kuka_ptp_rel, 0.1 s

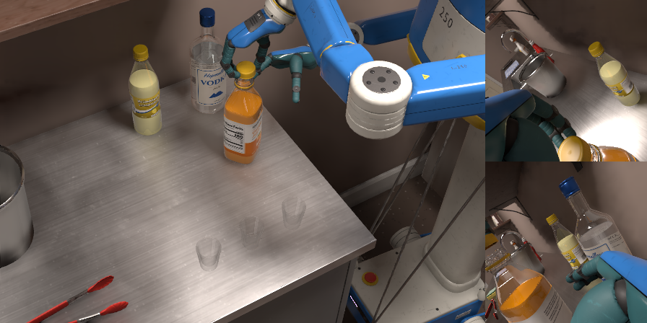R joints -44 9 -2 133 46 -16 43, 390 -228 131, 71 66 -26, 68 -73 0, 96, tips 15 -12 123, 21 106 124, 4 106 125. L joints 90 10 -72 95 51 -95 95, 471 -195 258, 0 0 -100, -100 9 0, 31, tips 16 -23 124, 22 -69 125, 4 -69 125. Torso joints 772. Base. Camera 990 839 1303, -29 -59 -76, -90 43 2

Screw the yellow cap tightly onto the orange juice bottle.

R: PTP_REL {A1 0.64, A2 -0.52, A3 0.08, A4 -0.31, A5 -0.40, A6 -0.47, A7 0.02}
L: PTP_REL {A1 -0.01, A2 0.04, A3 0.01, A4 0.05, A5 0.00, A6 -0.01, A7 0.01}
L: GRIP(16.5)
